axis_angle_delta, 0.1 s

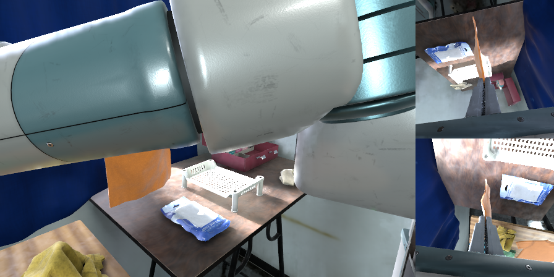R 586 -198 289, 19 39 -90, -96 26 -9, 3. L 643 12 294, -14 -73 -66, 96 -26 9, 3. Base. Camera 70 454 461, 47 -84 -27, -87 -49 1

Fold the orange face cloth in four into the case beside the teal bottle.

right position: 0.0 0.0 0.1; rotation: -0.05 -0.17 0.98 0.1; gripper: 0.0
left position: 0.0 0.0 0.0; rotation: 0.00 0.45 0.90 0.1; gripper: 0.0
base: 0.0 0.0 0.0
